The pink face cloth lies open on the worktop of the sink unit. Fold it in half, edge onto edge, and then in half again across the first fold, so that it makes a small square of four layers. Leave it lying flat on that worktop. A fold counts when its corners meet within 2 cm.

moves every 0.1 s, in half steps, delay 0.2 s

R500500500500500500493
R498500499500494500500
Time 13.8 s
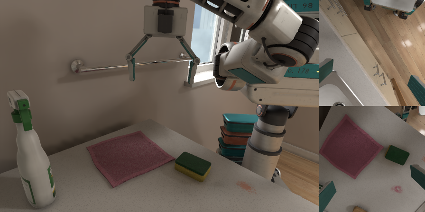C522 R500532375500600500600500500144e576503369 L621556349500600500600500500144e701495373

R497498495500486500482e496502499
R495498491500474500500
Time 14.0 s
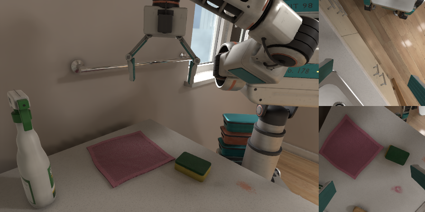C522 R500532375500600500600500500144e576503369 L621556349500600500600500500144e701495373

R493498486501464498488
R491500485501458498500e492496501
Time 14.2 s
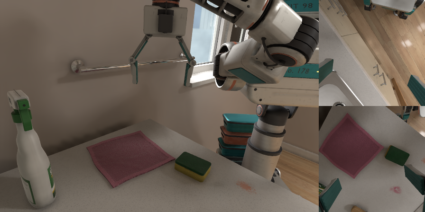C522 R499532374500600500600500507126e576503369 L621556349500600500600500500144e701495373

R491502485501456498488e492496501
R490506487501454498500e491504498
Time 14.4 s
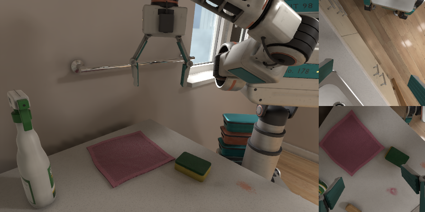C522 R499532373500600501599500516114e575502369 L621556349500600500600500500144e701495373

R490508487501454498488e494498501
R490510487501454498500e494498501
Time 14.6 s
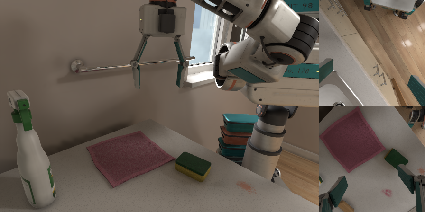C522 R498532372501600501596499529103e574502370 L621556349500600500600500500144e701495373

R490510487501454498488e493500499
R490512484500456500500e493508496
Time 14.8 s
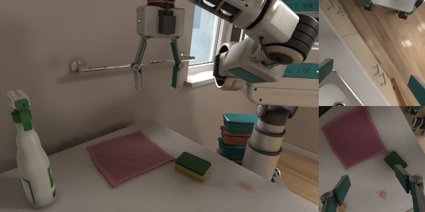C522 R497533371501600502589498545092e573502370 L621556349500600500600500500144e701495373

R489516485500456500488e493508496
R489520485500456500500e498504499
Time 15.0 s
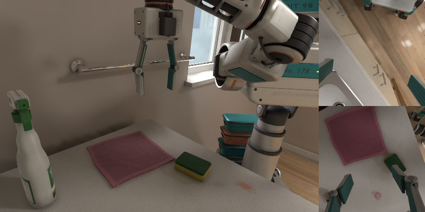C522 R496534370501600502584498555081e573502370 L621556349500600500600500500144e701495373

R489520485501454498487e494506498
R489522485501454498500
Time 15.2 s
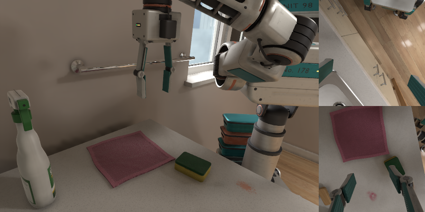C522 R495535368501600503576498565069e573503369 L621556349500600500600500500144e701495373

R487524487503454500488
R487528487501456498500
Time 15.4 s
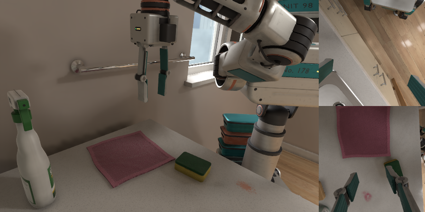C522 R494538367501600503563497577057e572503369 L621556349500600500600500500144e701494373

R487530484500456500488
R487532484500456500500
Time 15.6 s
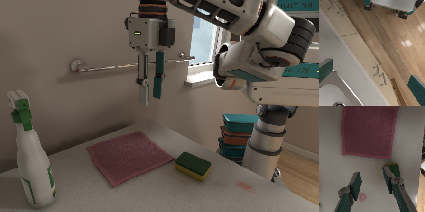C522 R493539366501600504555496584046e571503369 L621556349500600500600500500144e701494373

R486534486500454500500
R487536487503454500500
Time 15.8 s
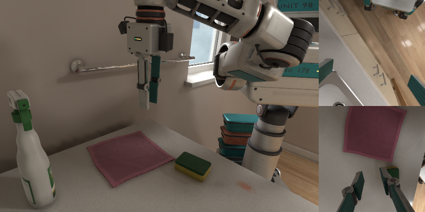C522 R492543364501600504540496592035e571504369 L621556349500600500600500500144e701495373

R487538484501454498500
R487540484501454498500
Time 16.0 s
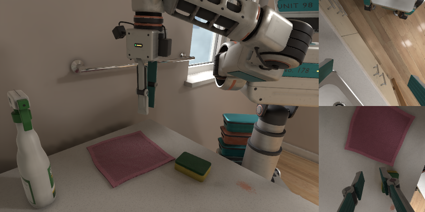C522 R491545363500600505530495595035e571505368 L621556349500600500600500500144e701494373

R487542484500456500500
R486546486500456500500
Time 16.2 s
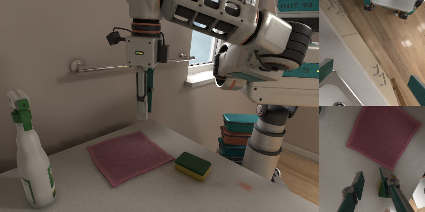C522 R490548362500600506517494598035e570506368 L621556349500600500600500500144e701494373

R487548484500456500500
R484550484501454498500
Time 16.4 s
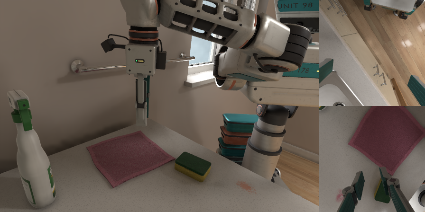C522 R488552361500600506503494600035e570507368 L621556349500600500600500500144e701494373

R486552483501454498500
R484554484501454498500
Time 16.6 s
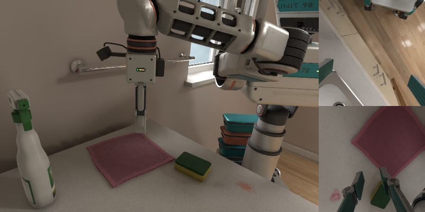C522 R487557359499600506486494599035e569509367 L621556349500600500600500500144e701494373

R486556483500456500500
R486558483500456500500
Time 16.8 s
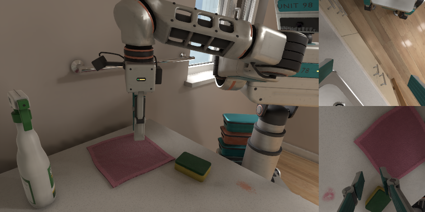C522 R486561358499600507476493597035e569510367 L621556349500600500600500500144e701494373

R486562483500456500500
R486558483500458500500
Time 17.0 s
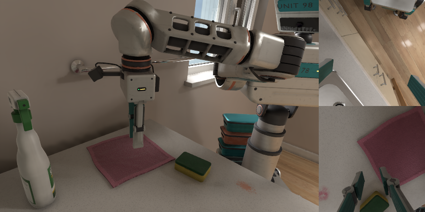C522 R485566357499600507463493593035e568512366 L621556349500600500600500500144e701494373

R489550485500464500500
R492534491500476500500
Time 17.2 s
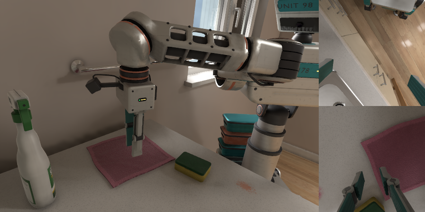C522 R483571355498600507451493587035e567514366 L621556349500600500600500500144e701494373

R495518496
R498506499500496500500
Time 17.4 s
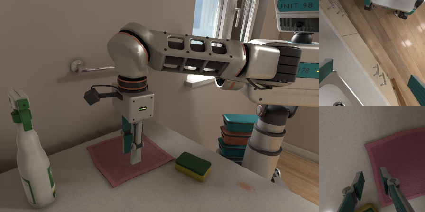C522 R482576354498600507442493581035e567516366 L621556349500600500600500500144e701494373

hold
hold
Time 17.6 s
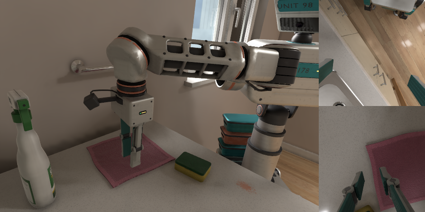C522 R482577353497600507439493579035e566517365 L621556349500600500600500500144e701494373

R500504500
R499526504
R499554507
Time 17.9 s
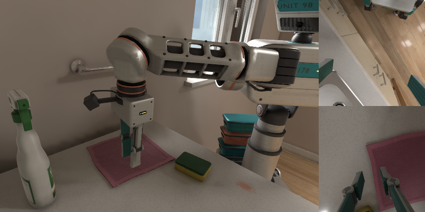C522 R482577353497600507439493579035e566517365 L621556349500600500600500500144e701494373

R500578510
R499582507
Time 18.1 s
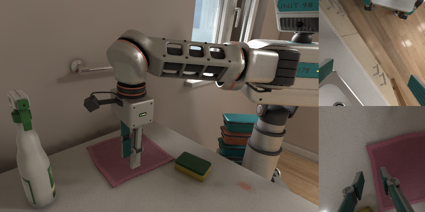C522 R482579354497600507439493579035e566518365 L621556349500600500600500500144e701494373

R499568507
R498548506499498502486
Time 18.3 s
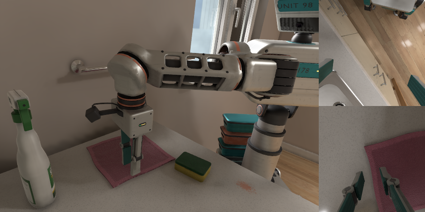C522 R482586355498600507439493579035e566522365 L621556349500600500600500500144e701494373

R495526509
R494512511500500500474
